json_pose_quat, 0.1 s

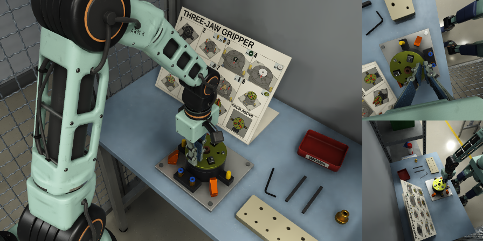R 413 26 106, 0 -1 -100, -100 2 0, 9. Base. Camera -28 -317 867, 50 45 -74, 67 -74 1
{"arm": {"position": [0.413, 0.026, 0.106], "rotation": [0.001, 0.698, -0.716, 0.004], "gripper": 0.009}, "base": [0.000, 0.000, 0.000]}

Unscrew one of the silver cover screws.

{"arm": {"position": [0.413, 0.029, 0.105], "rotation": [0.000, 0.851, -0.526, 0.000], "gripper": 0.007}}
